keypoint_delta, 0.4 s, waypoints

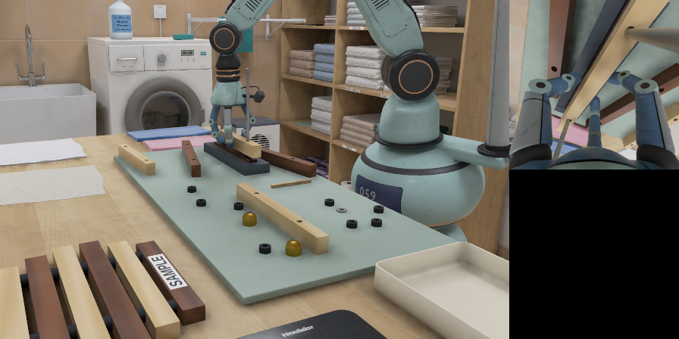R -57 289 1280, 4 100 2, -89 5 -45, 45, tips 0 -30 147, 26 16 147, -26 17 147. Base. Camera 363, 0 28 96, 100 -1 0

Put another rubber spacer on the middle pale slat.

R500498500496501498504500502t500501500i500499500m500498500 B500500500
